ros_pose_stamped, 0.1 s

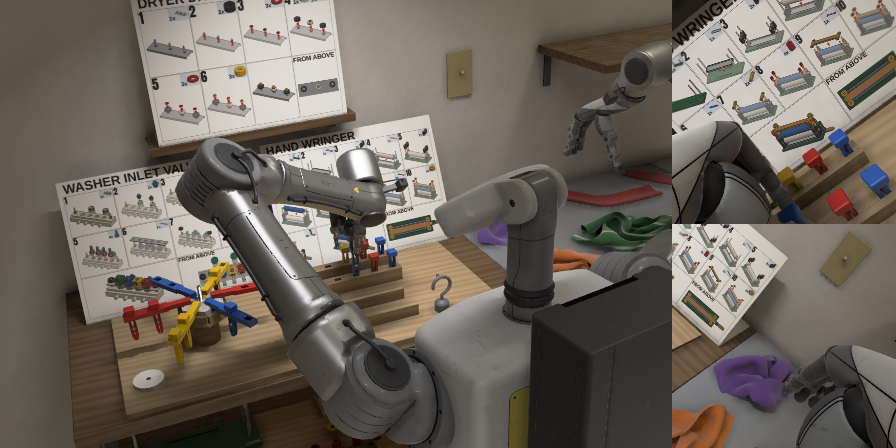R 460 -513 250, 0 0 -100, 100 0 0, 104, tips 9 -10 133, 25 112 135, 7 113 135, -11 113 131. L 639 -41 112, 0 0 -100, -99 14 0, 4, tips 16 -35 134, 17 -63 135, 7 -47 75, -11 -44 66. Base. Camera -627 596 826, 82 -39 -42, -46 -89 -8
right_pose: {position: {x: 0.4603, y: -0.5133, z: 0.2500}, orientation: {x: -0.707, y: -0.707, z: 0.001, w: 0.001}}
right_gripper: {position: 0.1037}
right_thumb: {thumb_x: 0.0088, thumb_y: -0.0099, thumb_z: 0.1331}
right_index: {index_x: 0.0249, index_y: 0.1123, index_z: 0.1349}
right_middle: {middle_x: 0.0065, middle_y: 0.1127, middle_z: 0.1353}
right_ring: {ring_x: -0.0114, ring_y: 0.1131, ring_z: 0.1313}
left_pose: {position: {x: 0.6394, y: -0.0406, z: 0.1118}, orientation: {x: -0.654, y: 0.756, z: 0.000, w: 0.001}}
left_gripper: {position: 0.0038}
left_thumb: {thumb_x: 0.0160, thumb_y: -0.0351, thumb_z: 0.1342}
left_index: {index_x: 0.0171, index_y: -0.0627, index_z: 0.1353}
left_middle: {middle_x: 0.0070, middle_y: -0.0475, middle_z: 0.0749}
left_ring: {ring_x: -0.0108, ring_y: -0.0435, ring_z: 0.0662}
base: {forward: 0.0000, left: 0.0000, turn_left: 0.000}

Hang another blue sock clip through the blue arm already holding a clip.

right_pose: {position: {x: 0.4597, y: -0.5136, z: 0.2501}, orientation: {x: -0.707, y: -0.707, z: 0.001, w: 0.001}}
left_pose: {position: {x: 0.6323, y: -0.0262, z: 0.1578}, orientation: {x: -0.636, y: 0.772, z: 0.001, w: 0.000}}
left_gripper: {position: 0.0000}
left_thumb: {thumb_x: 0.0193, thumb_y: -0.0656, thumb_z: 0.1217}
left_index: {index_x: 0.0230, index_y: -0.0336, index_z: 0.1216}
left_middle: {middle_x: 0.0070, middle_y: -0.0475, middle_z: 0.0719}
left_ring: {ring_x: -0.0108, ring_y: -0.0445, ring_z: 0.0633}
base: {forward: 0.0002, left: -0.0001, turn_left: 0.000}
